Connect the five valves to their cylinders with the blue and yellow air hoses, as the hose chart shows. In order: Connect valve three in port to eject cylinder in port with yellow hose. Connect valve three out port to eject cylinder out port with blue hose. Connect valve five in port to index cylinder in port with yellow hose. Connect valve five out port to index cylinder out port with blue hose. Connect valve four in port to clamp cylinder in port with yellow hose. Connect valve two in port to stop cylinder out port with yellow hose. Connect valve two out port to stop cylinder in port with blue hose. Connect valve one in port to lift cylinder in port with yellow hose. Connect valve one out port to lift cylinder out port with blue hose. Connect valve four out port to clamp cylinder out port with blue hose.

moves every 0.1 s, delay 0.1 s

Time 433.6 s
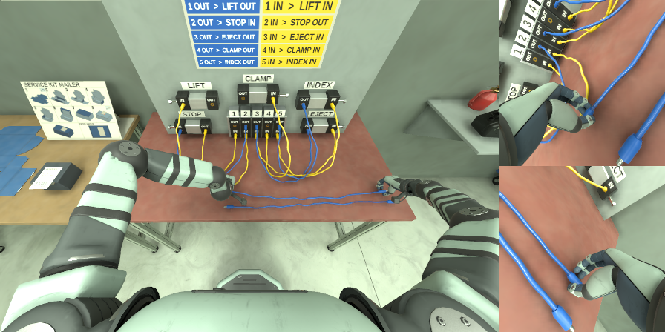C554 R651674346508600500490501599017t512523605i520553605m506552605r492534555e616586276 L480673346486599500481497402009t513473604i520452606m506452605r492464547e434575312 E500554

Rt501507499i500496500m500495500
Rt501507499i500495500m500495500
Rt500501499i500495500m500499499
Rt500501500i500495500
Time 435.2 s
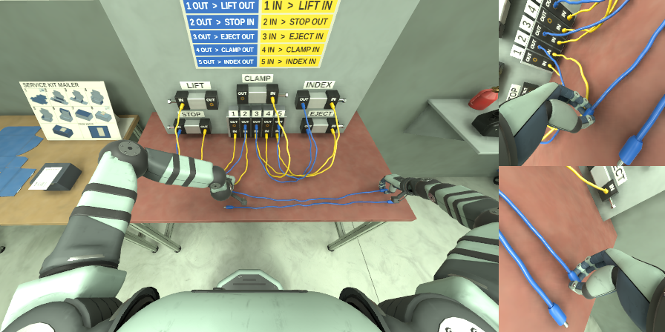C554 R649669345517599500490502599009t513527604i520549605m506548606r492534549e619576271 L480671345483599500482497402008t513473604i521452606m505452605r492463547e435573312 E500554

R491474498502500487500i498490496m499488494r500501498 L507475497502500513500
R489468497502500484500t502522491 L509470496503501515500t502483494i498508497m499508496
R483464496502498483500 L508467496503502515500t502481493i497509497m499509496e541478501
R475463495501497484500 L505467495503504514500t503479492i497510496m499510495e540469497
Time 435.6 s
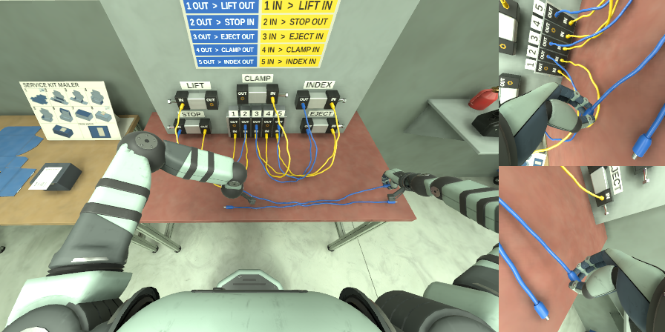C554 R646658344536593502490501599008t512528604i520549605m506548606r492535547e622569265 L483660344466594504481497402008t513473604i521452606m505452605r492463547e445569313 E500554

R464467494501494488500r500501499 L501466493503507511500t503478491i497511495e530463494
R455473493501491493500 L498468492502510508500t502481493i498510496m500508496e518462492
R450479493500490497500 L496476493501510505500t502485495i498508497m500507497e509467492
R449483493499489499500 L495483494500509502500e503473492
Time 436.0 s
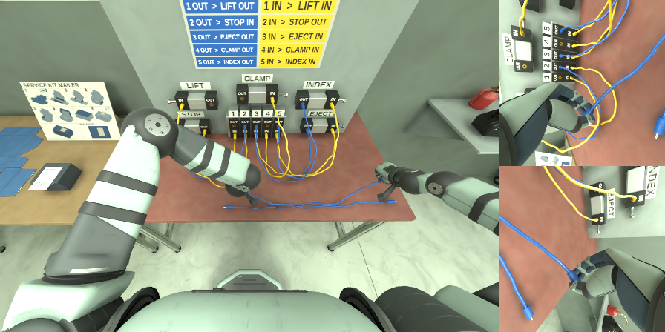C554 R630645343549587509479502598008t512528604i520549605m506548606r492536547e625566256 L483646343454588513469498405008t513473604i521452606m505452605r492463547e457554311 E500554

R449485493499489500500 L495486495500508501500e495479494
R449485493500489501500 L495486495500508501500e488484496
R449485493500489501500 L495485494499510500500e480486497
R449485492499489501500 L494485493499511499500
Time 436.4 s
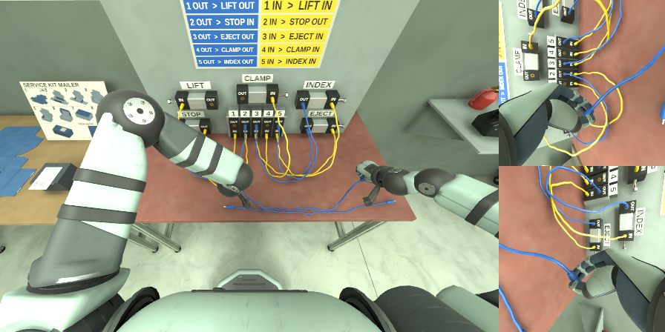C554 R605638340546587517461502592008t512528604i520549605m506548606r492536547e625563255 L481639340455587520455497411008t513473604i520452606m505452605r492463547e453542308 E500554

R448485492499489501500 L493486493500510499500
R448485493499489501500e492486519 L493486494500510499500
R449485493499489501500 L494486494499510499500
R450485493500489501500 L493486494499511499500
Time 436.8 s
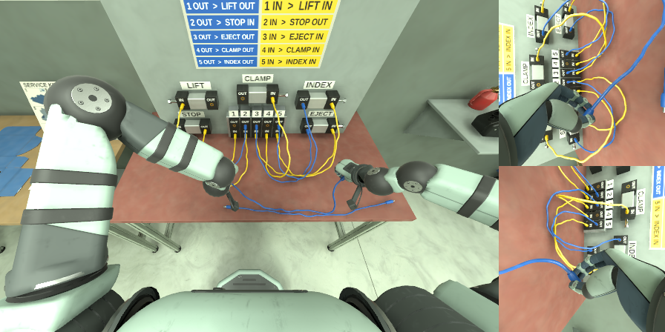C554 R585632338543587523448503585008t512528604i520549605m506548606r492536547e624559261 L479633339459588525443497418008t513473604i520452606m505452605r492463547e445537306 E500554

R450485493500488501500 L492484493500513499500
R449485492499487501500 L491482492500515499500
R449484492499487501500 L491482492499516500500
R449484493500486501500 L492483493499516499500
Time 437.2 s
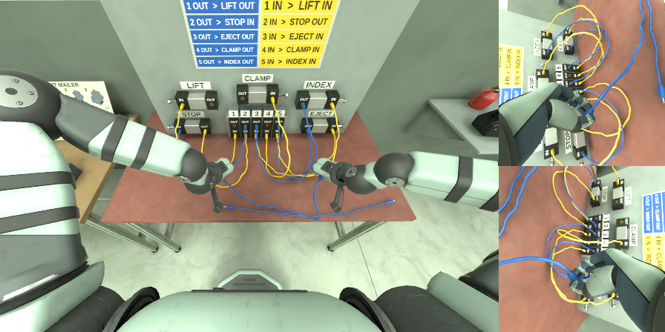C554 R563626336537588530432503574008t512528604i520549605m506548606r492536547e616549272 L476626336466588533427497432008t513473604i520452606m505452605r492463547e429532301 E500554

R451485493500484501500e479486521 L493485494499516499500
R453486493499483501500e481489518 L494487494499516499500
R459488494499485501500e481490516 L495489494499516499500
R465489494499487501500 L495489495500515500500
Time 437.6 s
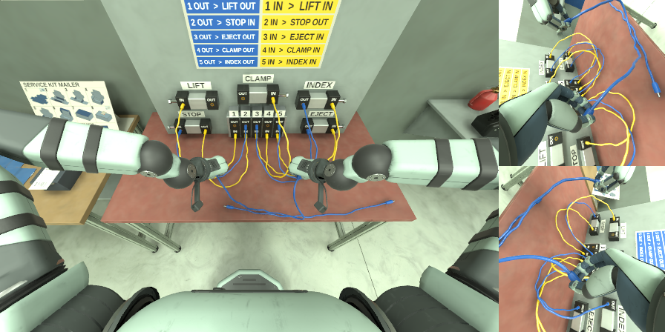C554 R541620334528589537417503555008t512528604i520549605m506548606r492536547e607542282 L474620334477589538412498452008t513473604i520452606m505452605r492463547e411533292 E500554

R474492495500490501500 L496491496500512500500t500484494
R482494497500493501500 L498494497500508499500
R491497498 L500497499500504499500
hold
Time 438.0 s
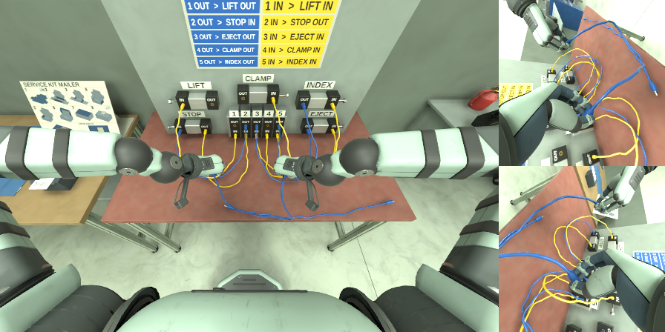C554 R531617332521589540410502543008t512528604i520549605m506548606r492536547e602538286 L473617333484589542406499467008t512473604i520452606m505452605r492463547e401536286 E500554

hold
hold
R501499499 L500499498
hold
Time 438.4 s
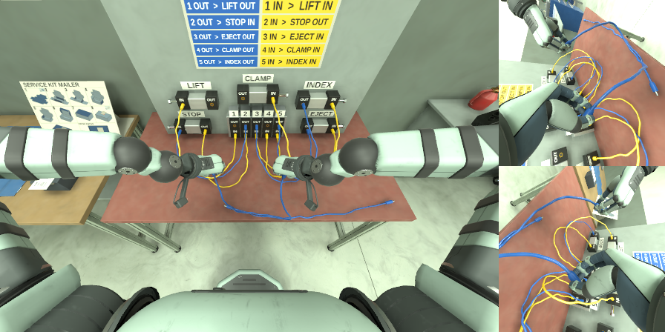C554 R530617332521589540410502543008t512528604i520549605m506548606r492536547e601538286 L473617333484590542406499467008t512473604i520452606m505452605r492463547e400536285 E500554

hold
B504501500
B512503500
B522505500
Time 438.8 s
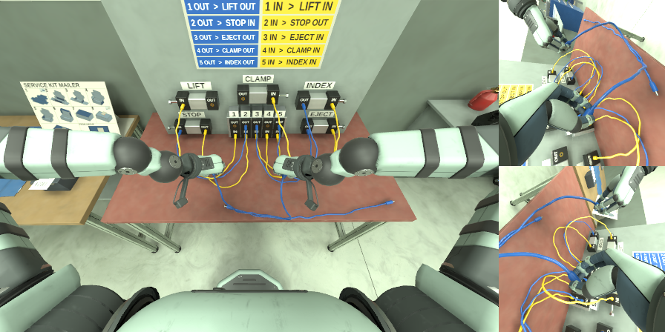C554 R531616333521589540410502543008t512528604i520549605m506548606r492536547e601538287 L473617334484589542406499467008t512473604i520452606m505452605r492463547e400536286 E500554

B531507500
B539508500
B545509500
B547510500
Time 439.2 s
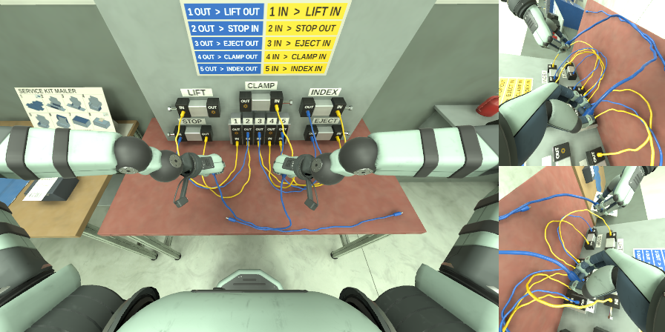C554 R531617333521589540410502543008t512528604i520549605m506548606r492536547e601538285 L473617334484589542406499467008t512473604i520452606m505452605r492463547e401536284 E500554

B547511500
B545510500
B540509500
B532507500
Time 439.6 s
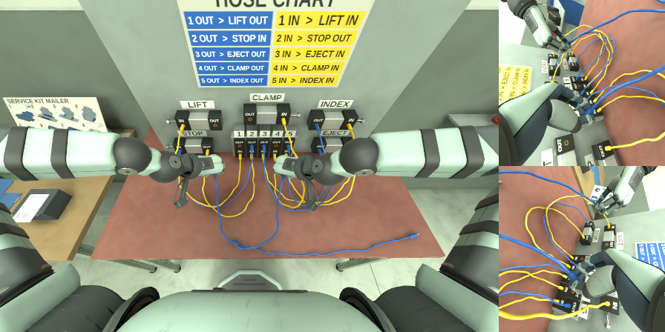C554 R531617332521589540410502544008t512528604i520549605m506548606r492536547e602538283 L473617333484590542406499467008t512473604i520452606m505452605r492463547e401536282 E500554

B523505500
B514503500
hold
hold
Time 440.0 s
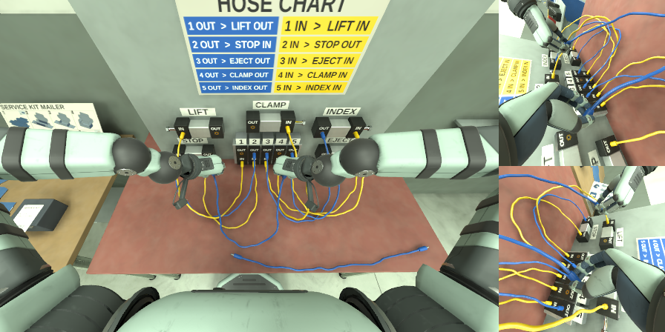C555 R531617331521589540410502543008t512528604i520549605m506548606r492536547e601538284 L473617332484590542406499467008t512473604i520452606m505452605r492463547e401536283 E500554

hold
hold
hold
hold
